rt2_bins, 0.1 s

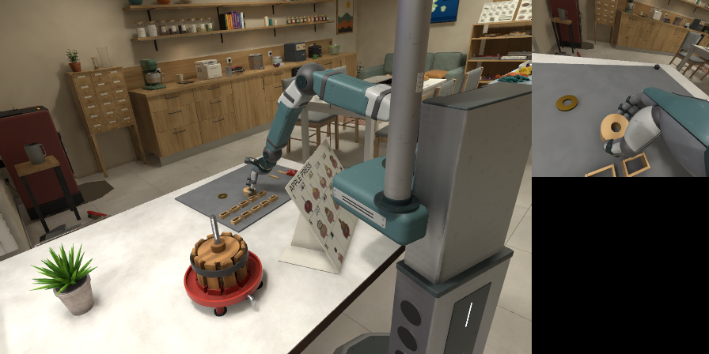R 698 219 29, 3 45 -89, 94 -31 -12, 46, tips 15 16 124, 24 77 126, 7 76 125. Base. Camera -476 643 656, 83 -36 -42, -43 -90 -9

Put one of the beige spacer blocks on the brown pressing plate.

0 128 128 132 128 128 128 174 128 128 128 128 128 128 128 128 128 128 128 128
